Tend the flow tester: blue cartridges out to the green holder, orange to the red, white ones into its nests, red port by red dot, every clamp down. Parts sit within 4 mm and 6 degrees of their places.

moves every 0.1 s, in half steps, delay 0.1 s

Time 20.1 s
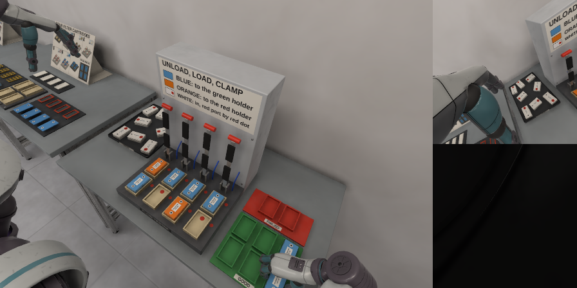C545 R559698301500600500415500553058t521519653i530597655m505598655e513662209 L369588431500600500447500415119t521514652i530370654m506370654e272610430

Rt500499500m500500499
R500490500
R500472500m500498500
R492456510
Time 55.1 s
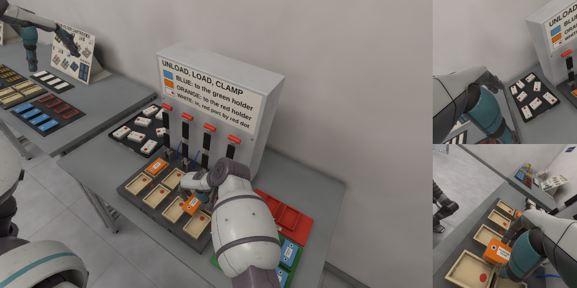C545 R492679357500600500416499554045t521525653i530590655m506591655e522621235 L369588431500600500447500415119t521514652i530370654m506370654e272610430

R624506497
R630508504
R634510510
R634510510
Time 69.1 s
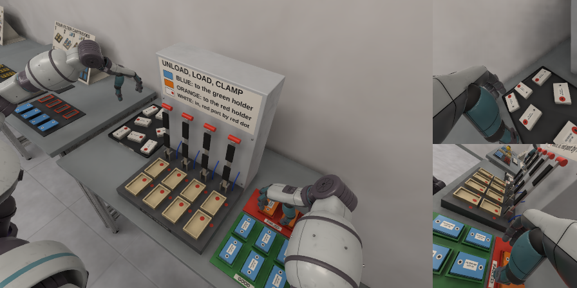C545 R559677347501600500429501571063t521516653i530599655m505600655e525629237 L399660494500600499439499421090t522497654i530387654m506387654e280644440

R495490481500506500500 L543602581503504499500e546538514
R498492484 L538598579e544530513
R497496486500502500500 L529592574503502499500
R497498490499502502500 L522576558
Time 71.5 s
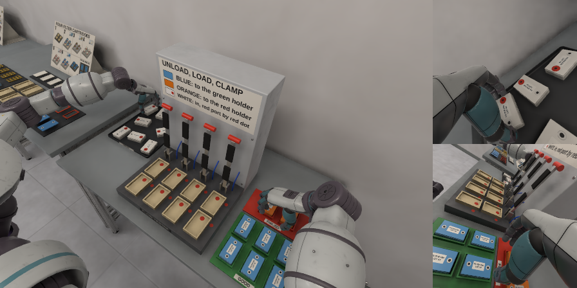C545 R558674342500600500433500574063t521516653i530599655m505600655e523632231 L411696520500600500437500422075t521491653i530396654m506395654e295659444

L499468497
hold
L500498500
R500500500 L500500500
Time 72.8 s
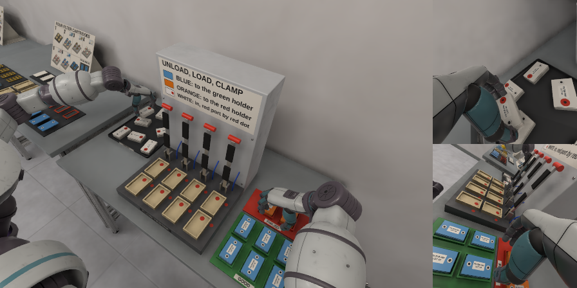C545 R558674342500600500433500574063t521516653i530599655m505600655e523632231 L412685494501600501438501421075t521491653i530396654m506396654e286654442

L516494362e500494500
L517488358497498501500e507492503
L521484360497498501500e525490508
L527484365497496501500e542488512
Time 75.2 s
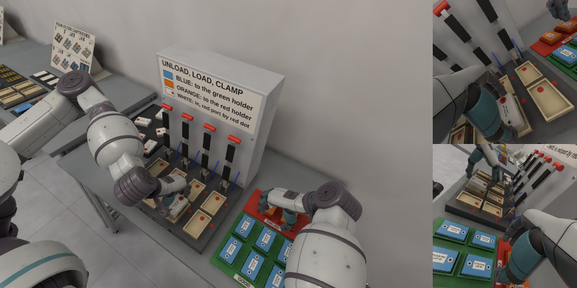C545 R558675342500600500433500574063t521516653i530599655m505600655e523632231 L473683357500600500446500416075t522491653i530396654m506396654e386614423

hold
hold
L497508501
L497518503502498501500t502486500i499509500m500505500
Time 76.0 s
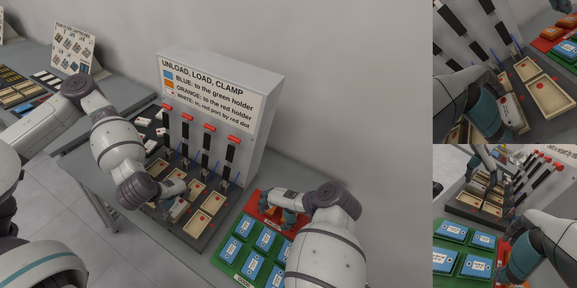C545 R558675342500600500433500574063t521516653i530599655m505600655e523632231 L472689358500600501447500415077t522492653i530395654m506395654e387617423

Lt500501500m500499500
Lt500503500i500497500m500497500
Lt500507500i500491500m500493500
Lm500492500
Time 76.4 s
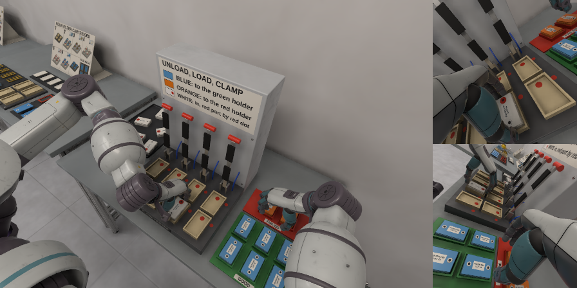C545 R558674342500600500433500574063t521516653i530599655m505600655e523632231 L472689357500600501447500415080t521494653i530394654m506393654e387617423

Lt500503500m500495500
Lm500498500
L500490500t500499500
L498474499e491480501
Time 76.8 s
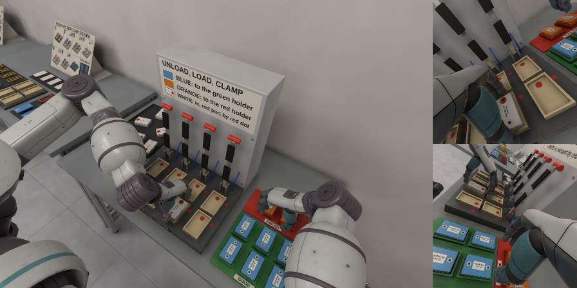C545 R558675342500600500433500574063t521516653i530599655m505600655e523632231 L472689357500600501447500415093t521500653i530386655m506386654e387617423

L490464509500502500500
L473464524500504500500
L451474547500508500500
L429486571498512499500e390500560
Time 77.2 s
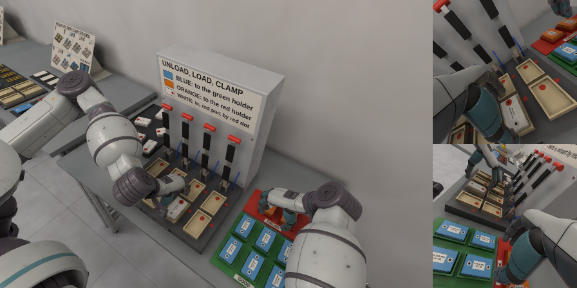C545 R558675342500600500433500574063t521516653i530599655m505600655e523632231 L470683359500600501446501416093t521499653i530386655m506386654e383614425

L414496589498514499500e365506565
L407498595500516500500e348514565
L409500595499516502500e341518556
L413498595499516502500e336522545
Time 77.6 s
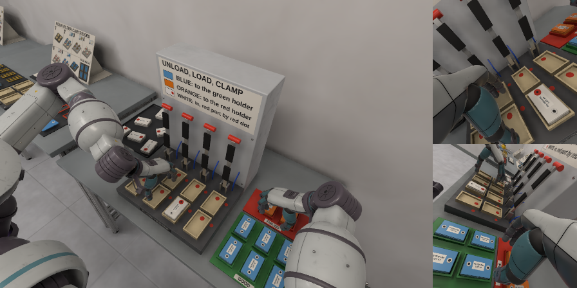C545 R558675342500600500433500574063t521516653i530599655m505600655e523632231 L454682375501600501438501422093t521499653i530386655m506386654e357615437

L417496601499516502500e330524534
L422498607500518500500e331532520
L429498614500518500500e336536508
L439502616500518500500e348536498
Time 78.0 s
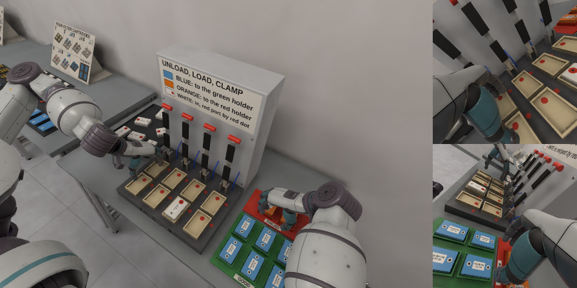C545 R558674342500600500433500574063t521516653i530599655m505600655e523632231 L437681395500600500429500430093t521499653i530386655m506386654e323620444

L453500619500518500500
L463504621500520500500
L480506628500520500500
L497510632500520500500e445524491
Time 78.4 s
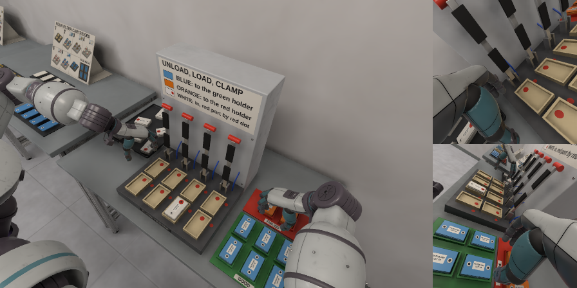C545 R558674342500600500433500574063t521516653i530599655m505600655e523632231 L427681419500600500420500440093t521499653i530386655m506386654e296628443

L515514633500520500500e477522498
L527514629501520498500e501518503
L535518625501520498500e520522508
L541518626501520498500e534522511
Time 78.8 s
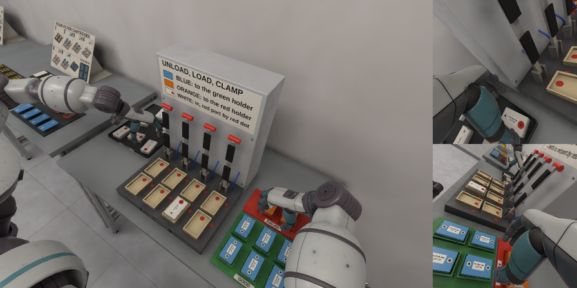C545 R558675342500600500433500574063t521516653i530599655m505600655e523632231 L428684446500600500412500453093t521499653i530386655m506386654e290633442

L544522618500518500500e551518513
L543528605500514500500
L538530579503512499500
L524532548503508499500
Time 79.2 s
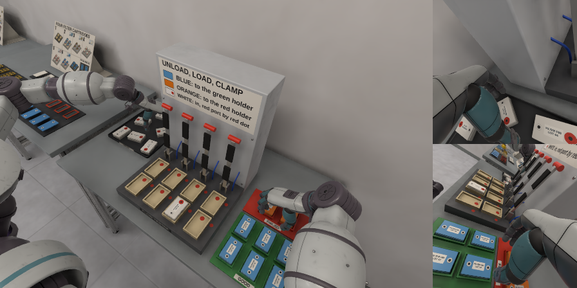C545 R558674342500600500433500574063t521516653i530599655m505600655e523632231 L436688470499600499407499464093t521499653i530385655m506386654e299636444

L513524522
L504512506
hold
hold
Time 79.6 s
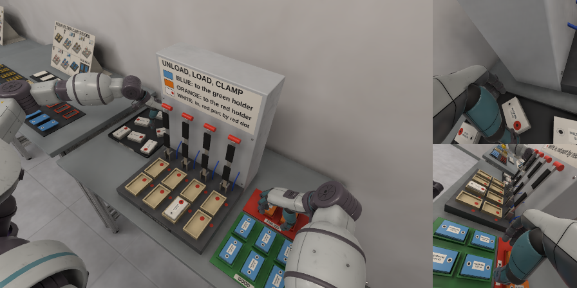C545 R558675342500600500433500574063t521516653i530599655m505600655e523632231 L439693477500600500405500468093t521499653i530385655m506386654e303640445

hold
L499518497
L494534498t500499500i500502500m500502500
L494540498t500496500i500506500m500505500e494510500
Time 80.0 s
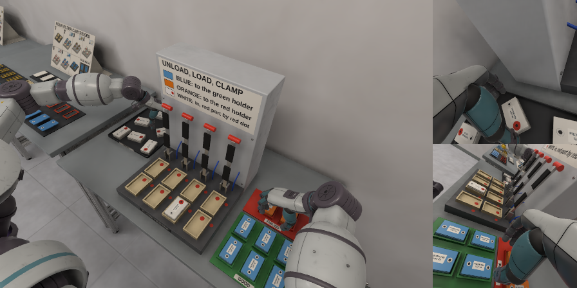C545 R558675342500600500433500574063t521516653i530599655m505600655e523632231 L439694476500600500405500468093t521499653i530385655m506386654e303640445

L496528500t500492500i500509500m500509500
L498514499t500490500i500510500m500510500
Lt500490500i500505500m500505500
Lt500501500i500501500m500500501
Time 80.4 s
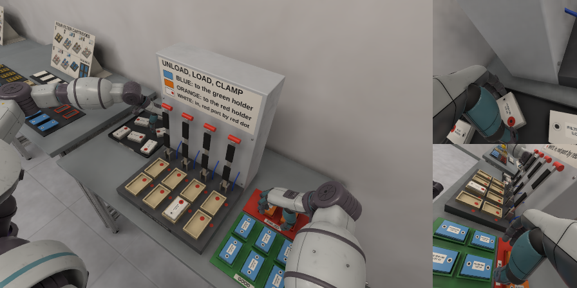C545 R558675342500600500433500574063t521516653i530599655m505600655e523632231 L438700476500600500405500468078t521492653i530394654m506394654e302642445

L500498500t500495500i500504500m500502500
L499486502t500488500i500509500m500505499
L499470504t501482500i500512500m500506499
L497452503
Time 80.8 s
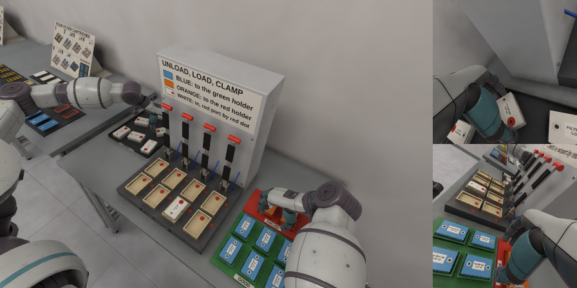C545 R558675342500600500433500574063t521516653i530599655m505600655e523632231 L438698476500600500405500468076t521491653i530396655m506395654e302642445

L496448500t501481499i500512499m500507499
L498462499
hold
hold
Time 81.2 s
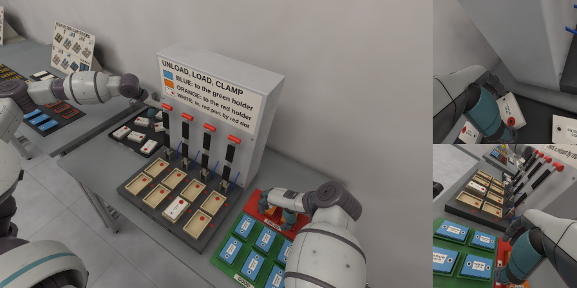C545 R558674342500600500433500574063t521516653i530599655m505600655e523632231 L438690476500600500405500467075t521491654i530396654m506395654e301639445

hold
hold
L489488483500510500500e488492497
L478476463500522500500e476490495
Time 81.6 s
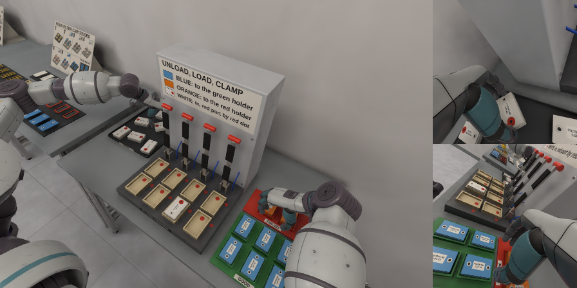C545 R558675342500600500433500574063t521516653i530599655m505600655e523632231 L438690476500600500405500468075t521491654i530396654m506395654e301639445

L464470432501540498500e456498491
L453472406500554500500e454506491
L449476390497564501500e454512491
L454474383497568501500e466514493
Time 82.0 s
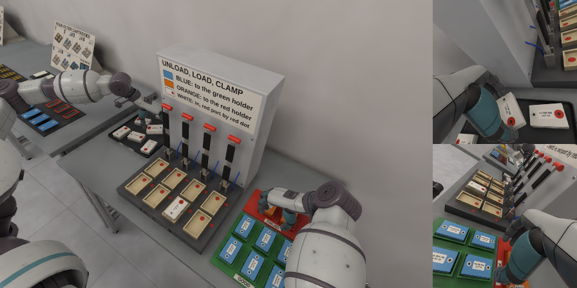C545 R558674342500600500433500574063t521516653i530599655m505600655e523632231 L430685461500600501400500497075t521491654i530396654m506395654e294639444

L461480380497572501500e482514497
L469482376497572501500e502512501
L483484375497572503500e521508506
L494486373497572503500e545506511
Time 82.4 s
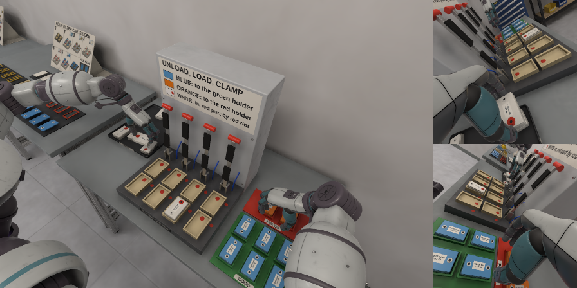C545 R558674342500600500433500574063t521516653i530599655m505600655e523632231 L423680437501600502411500545075t521491654i530396654m506395654e289641443

L507490374497572503500e567508516
L517488374497572503500e588508517
L527490375497574503500e603504517
L535496378497574503500e622502513
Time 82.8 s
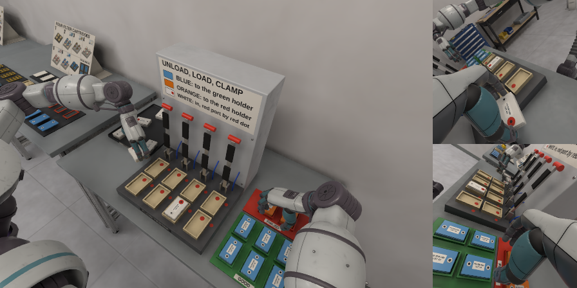C545 R558675342500600500433500574063t521516653i530599655m505600655e523632231 L424678412501600501443500582075t521491654i530396654m506395654e300642445

L544496378499574502500e636504508
L550498378499574502500e657506499
L560498386499576502500e668504489
L567500400499578502500e673502476
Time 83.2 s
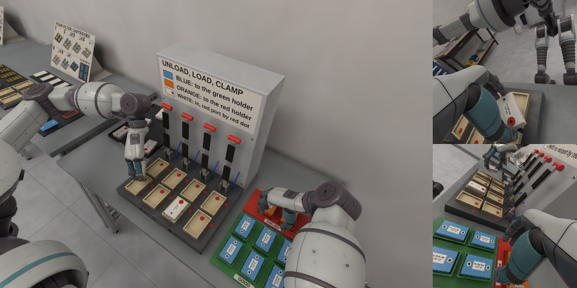C545 R558675342500600500433500574063t521516653i530599655m505600655e523632231 L433677388501600501491500600075t521491654i530396654m506395654e327643447

L573504417499576502500e674506463
L573510434499572502500e660504453
L563520456499558502500
L547524473500542500500
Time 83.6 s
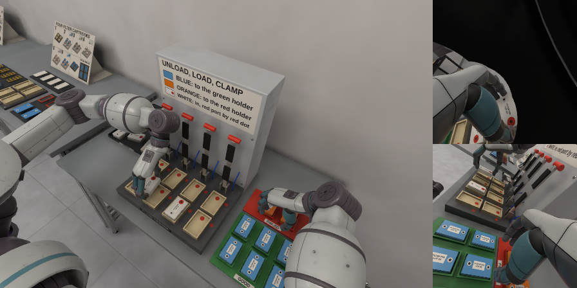C545 R558675342500600500433500574063t521516653i530599655m505600655e523632231 L448678372500600499542501591075t521491654i530396654m506395654e361644441

L524530488503522499500
L506528496
L498518499
hold
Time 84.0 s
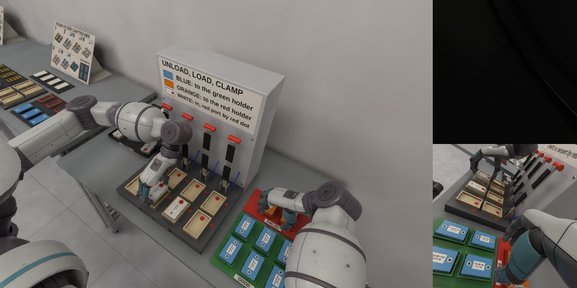C545 R558675342500600500433500574063t521516653i530599655m505600655e523632231 L452684370500600500555500584075t521491654i530396654m506395654e373647436

hold
hold
L499508497
L497518497t501486500i499509500m500505500e497506501
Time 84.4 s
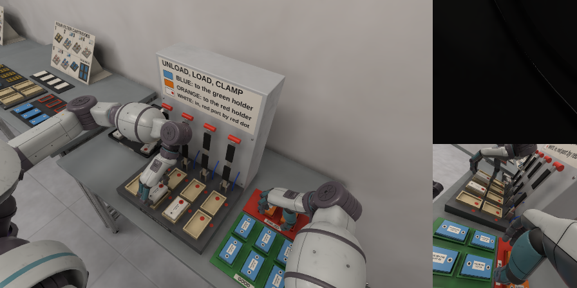C545 R558675342500600500433500574063t521516653i530599655m505600655e523632231 L452684370500600500554500584075t521491654i530396654m506395654e372647436

L497526497t500495500i500503500m500502500e497510501
L500524500t500501500i500499500m500499500e497510501
L500518500e500510500
Li500499500m500498500e500504500
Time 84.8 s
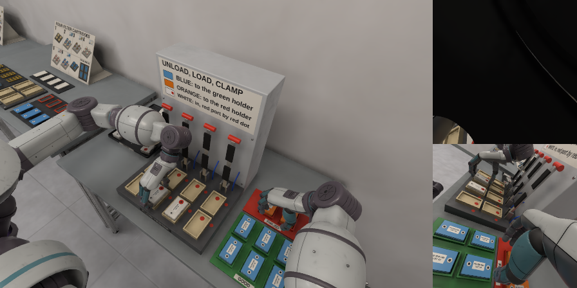C545 R558675342500600500433500574063t521516653i530599655m505600655e523632231 L452689369500600500554500584078t521493653i530395654m506395654e372649436

Lt500499500i500499500
Lt500502500i500497500m500497500
Lt500506500i500491500m500493500
Lt500507500m500492500
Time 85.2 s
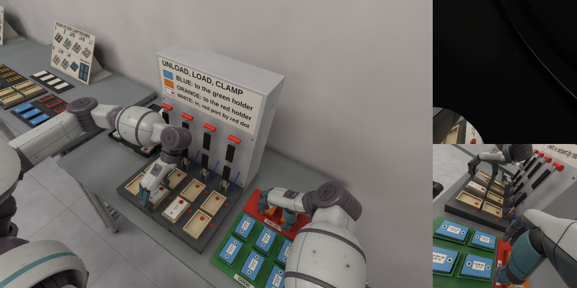C545 R558675342500600500433500574063t521516653i530599655m505600655e523632231 L452690369500600500554500584082t521495653i530393655m506392654e372649436

Lt500507500
Lt500507499
L503490503t500508499
L503474503t500508499
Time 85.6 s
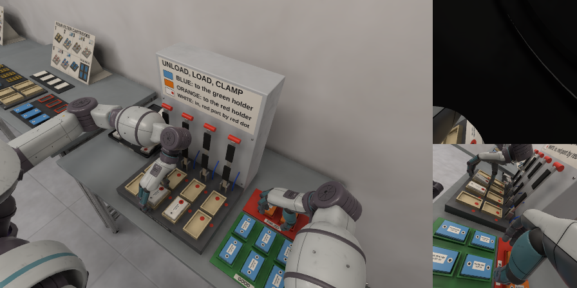C545 R558674342500600500433500574063t521516653i530599655m505600655e523632231 L451689369500600500554500584091t521497654i530386655m506385654e372649436

L499460504498490499500t500502499
L491458505500472500500t500497500e468476515
L483466515500446500500t500496500i500501500m500502500e433476528
L477480525500426500500t500497501i500502500m500501500e402482537
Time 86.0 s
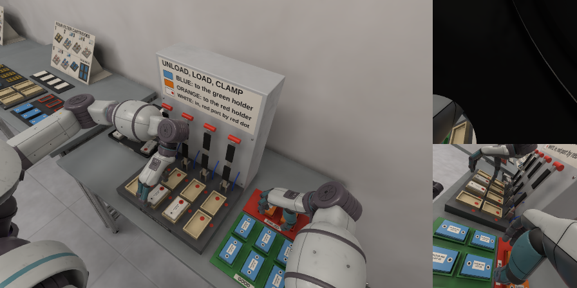C545 R558675342500600500433500574063t521516653i530599655m505600655e523632231 L451682370500600501543499590095t521501653i530386655m506385654e370646437

L468492543498414499500t500492501i500506501m500503500e370488541
L460502559498410499500t500498500i500501500m500501500e354494539
L453502582498422499500t500495500i500503500m500502500e346496532
L445504603498444499500t500502499i500497499m500499500e361506521
